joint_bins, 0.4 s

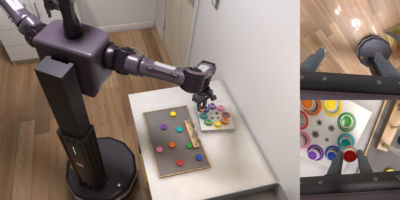R joints 55 91 -85 91 -65 -7 33, 308 -575 90, -9 -13 -99, -84 54 1, 31. L joints -20 124 16 103 -75 29 118, 437 421 342, 0 0 -100, 0 -100 0, 110. Torso joints 819. Base. Camera -688 -643 1302, 59 23 -77, 38 -92 2

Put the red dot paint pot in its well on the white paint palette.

142 94 126 34 124 147 56 50 128 128 128 128 128 128 128 255 128 128 128 128
